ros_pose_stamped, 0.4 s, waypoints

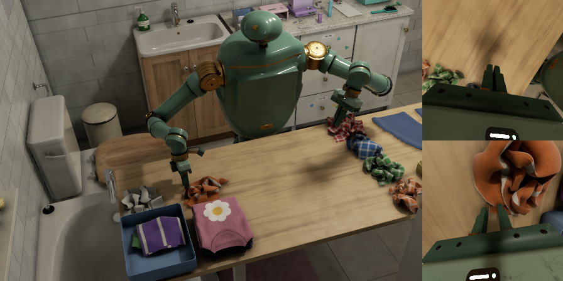R 398 -440 17, 22 2 -98, 97 8 22, 23. L 455 177 210, 8 -38 -92, -95 -32 5, 4. Base. Camera 1690 -588 1243, -77 16 -62, 26 96 -7
right_pose: {position: {x: 0.3975, y: -0.4396, z: 0.0172}, orientation: {x: 0.673, y: 0.731, z: 0.083, w: 0.074}}
right_gripper: {position: 0.0228}
left_pose: {position: {x: 0.4548, y: 0.1773, z: 0.2105}, orientation: {x: 0.800, y: -0.568, z: 0.145, w: 0.132}}
left_gripper: {position: 0.0036}
base: {forward: 0.0000, left: 0.0000, turn_left: 0.000}

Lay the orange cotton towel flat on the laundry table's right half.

right_pose: {position: {x: 0.4038, y: -0.4392, z: 0.0152}, orientation: {x: 0.672, y: 0.732, z: 0.084, w: 0.077}}
right_gripper: {position: 0.0168}
left_pose: {position: {x: 0.4549, y: 0.1773, z: 0.2106}, orientation: {x: 0.803, y: -0.564, z: 0.143, w: 0.132}}
left_gripper: {position: 0.0068}
base: {forward: 0.0002, left: 0.0000, turn_left: 0.000}
